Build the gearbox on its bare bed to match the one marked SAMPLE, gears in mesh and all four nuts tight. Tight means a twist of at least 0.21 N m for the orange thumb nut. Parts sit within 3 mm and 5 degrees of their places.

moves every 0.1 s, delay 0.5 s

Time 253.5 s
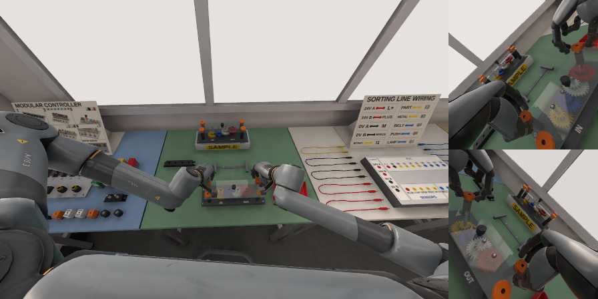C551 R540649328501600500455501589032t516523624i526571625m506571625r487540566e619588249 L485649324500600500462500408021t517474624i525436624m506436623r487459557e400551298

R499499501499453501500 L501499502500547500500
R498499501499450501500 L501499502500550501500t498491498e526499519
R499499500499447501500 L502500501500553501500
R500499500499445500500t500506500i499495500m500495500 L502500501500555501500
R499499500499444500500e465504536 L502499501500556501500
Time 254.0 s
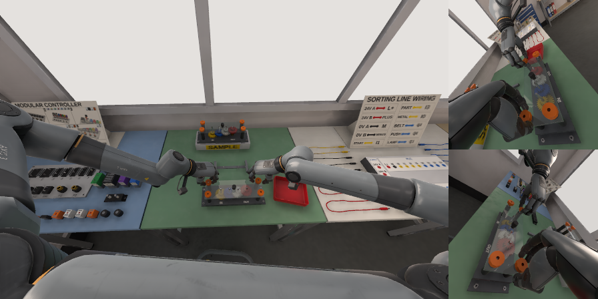C551 R541649328501600501403501526032t516523624i526571625m506571625r487540566e622566267 L485650323500600501406500467021t518473623i525435624m506436623r486457556e400541297

R500500500499457500500i499494500m500495500 L501500501499543502500t499495499i500501500m500501500
R500499500499479500500t500501500i500499500m500499500 L501501500499521501500t500501500i500501500m500501500
R500500499500507499500t501504499i500497499m500499499 L500501499500494500500i500499500m500499500
R500500499500534499500t501508498i500495499m500497499r500500497 L500501499500466500500t500502500m500498500e476496489
R500500499500550500500t501510497i500494498m500496498e530495471 L500500499500450500500t500502500i500498500m500497500
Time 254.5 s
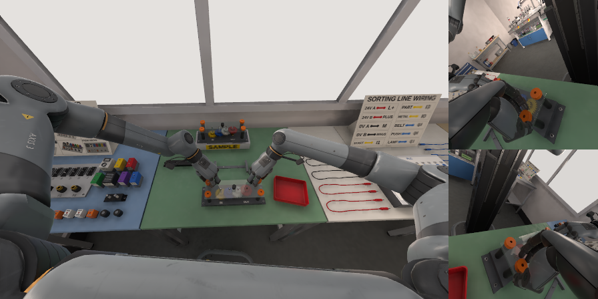C551 R540648328500600501423501436030t516524624i526570625m506570625r487540566e610570283 L484649323501600501419500558021t517473623i525435624m506436623r486457557e413540307

R500499499500555500500r500500497 L499500499500446499500t500503500i500498500m500497500
R500499499500554500500t502510498i499493499m500496499r500500497 L499500499500446499500
R500499499500551500500i499493499r500500497 L499500499500449499500i500498500m500497500r500501503
R501500500501548500500r500500497 L499499500500452499500i500498500m500497501r500501505
R500500500501545501500r500500497e515503468 L500499500501455499500i500498500r500501505
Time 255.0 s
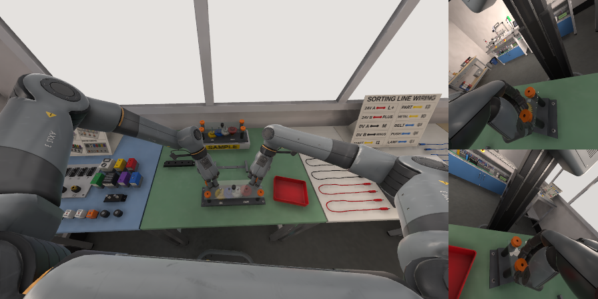C551 R540648328500600500433500425022t516527624i525566625m506565624r487540566e606571286 L484650323500600500429500570024t517475623i525433624m506435623r486457557e417540309

R499500499501543501500e509524462 L500500500501457499500r500501505
R499500499501543501500e502537459 L500500499501457500500r500501505
R499499500501545500500r500501498 L500500499501455500500i500499500r500501504
R499500500501547500500 L500500499501453499500t500496500i500503500m500504500r500501503e506522505
R499500500501551500500 L500500500500450499500t500495500i500504500m500505500
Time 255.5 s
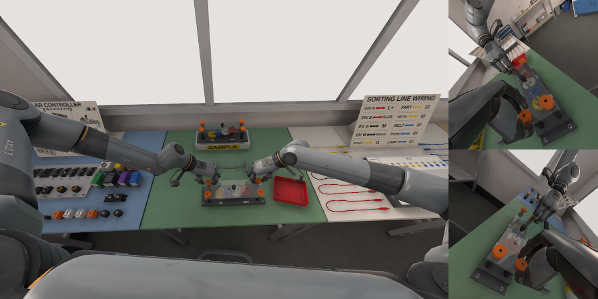C551 R540649328501600500401502513020t516528623i525566625m506564624r487540561e621566269 L484650323500600499402500480030t517477623i526431624m506431624r487458559e401540298

R500499501501548500500t502507498i500496498m500498499 L501500500501453500500m500505500
R500499501501528499500t501502500i500499500m500499500r500500501 L501500499501472501500t500501500i500504500m500505500
R500499501501502499500t500499500i500501500m500501500 L502499501500498501500i500504500
R499500501501473500500t500499500i500502500m500502500 L502500502500527500500t501500500i500502500m500499500e491482495
R499500500500454500500t500499500i500502500m500503500 L501500500500546500500t500494499m500500499r500500499
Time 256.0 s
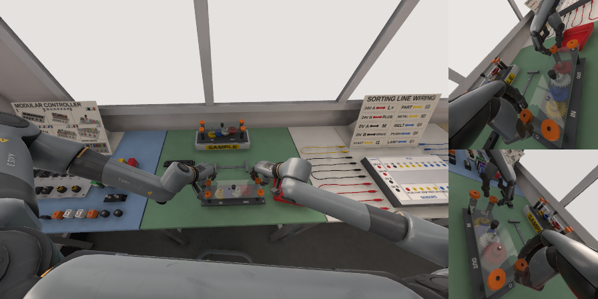C551 R540649328500600499443501582021t516528624i525565625m506564624r487541557e620585250 L484650323501600500450500413031t517477623i526430624m506430624r487459566e398549296

R500500500500451500500t500498500i500503500m500503500 L500500500500550501500t501490498i500501499m500502498r500500497
R501499501500453501500t500496500i500505500m500505500r500499502e513471518 L499500500500547500500t500488497i500502499m500504498e493477495
R501499501499455501500t501497500r500499505e508456537 L499499501500545500500m500504499r500500497
R500499500499458501500i500502500r500499506 L500499502500543500500t500490498i500503499r500500497
R504499504500459500500r500500505 L501500502499543500500r500500497
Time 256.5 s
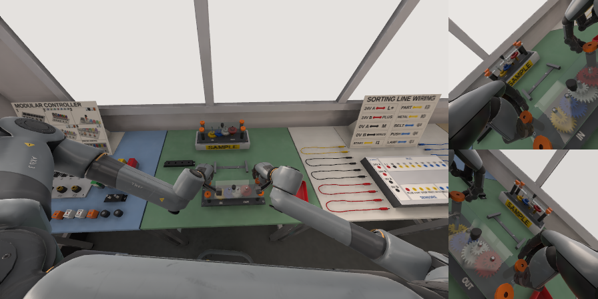C551 R540649328500600500457500590024t516526624i525567625m506566624r487541558e619587248 L485650324500600500466500406024t517476624i525436624m506436624r487460567e399551296

R500500500499455500500r500500504 L501499502499545500500m500504499r500500497
R499499500499451501500 L501499501500549501500t499490498r500500497
R498499500499447501500 L501499501500552501500
R498499500499445501500t500503500i500497500m500498501 L501500501500555501500r500499498
R499499500499444500500t500506500i499494500m500496501 L501500501499556501500
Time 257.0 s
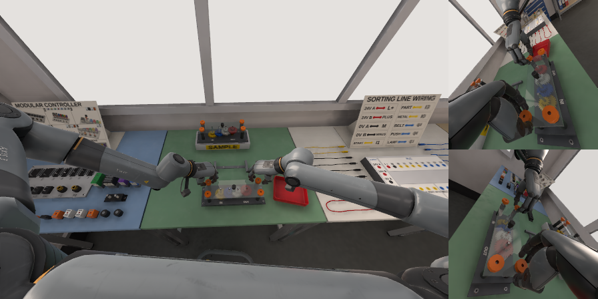C551 R540649328501600501406501535033t516522624i526572625m506571624r487540562e622569263 L485650323500600501409500458021t518473623i525435624m506437624r487460563e398542296

R500500499499447500500i499494500m500495500 L502499501499553501500t499492498i500502500m500503499e538508519
R500500499499465499500t500505500i499494500m500494500 L501500500500535501500t500497500i500501500m500501500
Rt500501499i500498499m500498499 L500500500t500501500i500500499m500499500r500501501
Rt501505499i500496499m500498499r500500499 L500500499500503501500t500502500i500499500m500499500
Rt501509497i500495498m500497498r500500497 Lt500502500i500498500m500498500
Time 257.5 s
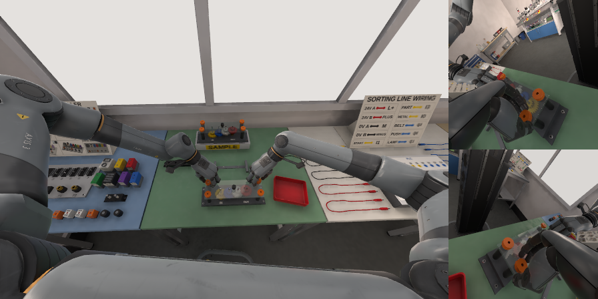C551 R540649328500600501416500446032t517523624i526571625m506571624r487540566e612572280 L484650323501600501412500547020t518473623i525436624m506437624r487460559e412539306

Rt501508498i500497499m500498499 Lt500503500i500498500m500498500
Ri500496499m500497499r500500497 Lt500503500i500498500m500497500
Rr500500497 L500500500m500496500r500500501
Lt499501500i500498501m500496500r500500504
R499499499r500500497 Li500498501m500497500r500500505
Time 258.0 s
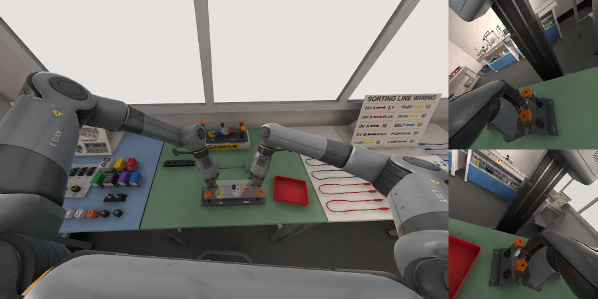C551 R540648328500600500453500412022t517527624i525566625m506565624r487540566e602573289 L483650323500600500447500585023t518474624i525434624m506436624r487460559e422541311

R499498498 Li500498500r500500505
Re500496501 Lt499500500i500499500r500500504
Rt500509498r500501498 Li500499500e497502499
Rt501511498i500496499
Rt501510498r500501498 Lr500500501
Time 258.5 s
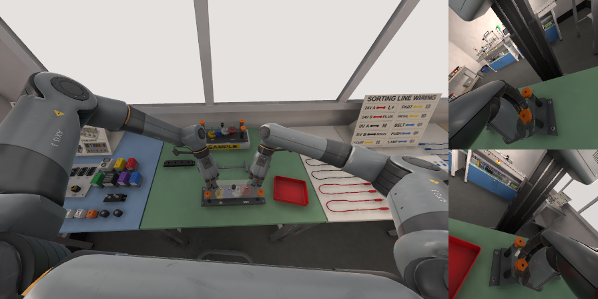C551 R540648328500600500453500412021t517528623i525565625m506565624r487540561e602573289 L483650323500600500447500585030t518478624i525431624m506431624r487460560e422541311

R499498499500510500500t501511497r500501499 L500499500500490499500
R499499499500532500500t501512497i500495499m500497499r500501499 L500500499500468499500
R499498500500549500500t501510498i500496499m500498500r500501499e529494471 L499500498500451499500
R499498499500554500500t501507499r500501499 L499499498500445499500
R500499500501553500500t501508498 L499499499500446499500
